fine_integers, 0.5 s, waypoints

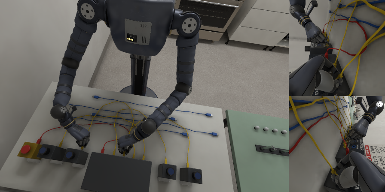R 610 -210 44, 64 0 -77, 0 100 0, 0, tips 16 37 124, 16 58 126, 7 45 63, -10 43 56, -22 42 51. L 611 20 43, 64 0 -77, 0 100 0, 0, tips 16 -36 124, 16 -58 126, 7 -45 63, -10 -43 56, -22 -42 51. Base. Camera 698 86 850, -49 -1 -87, -14 99 7
61018,-21021,4389,-41,24422,-3,0,1575,3700,12363,1639,5827,12637,675,4474,6261,-1007,4269,5609,-2185,4176,5102,61098,2033,4318,-9,24452,-10,0,1576,-3624,12411,1577,-5766,12587,674,-4467,6284,-1047,-4306,5583,-2198,-4166,5077,0,0,0

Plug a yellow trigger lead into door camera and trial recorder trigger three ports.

61251,-21029,4358,-15,24416,-14,0,1835,5643,11627,1980,3774,11791,670,4458,6330,-1013,4239,5623,-2123,4107,5114,61296,2066,4274,-25,24441,-6,0,1695,-5546,11653,1939,-3883,11772,677,-4462,6243,-1038,-4295,5548,-2145,-4130,5073,9,0,1
